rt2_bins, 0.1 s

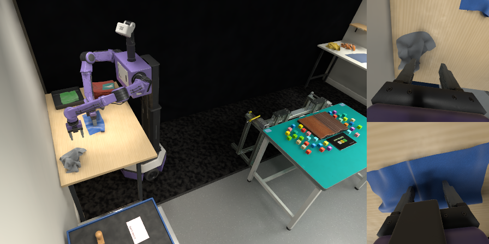R 418 -8 814, 0 0 -100, -12 -99 0, 73. L 609 289 981, 0 0 -100, -99 12 0, 60. Base. Camera 761 1651 2219, -47 -60 -65, -83 56 8

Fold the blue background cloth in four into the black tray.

0 128 128 128 128 128 128 64 128 128 128 128 128 128 92 128 128 128
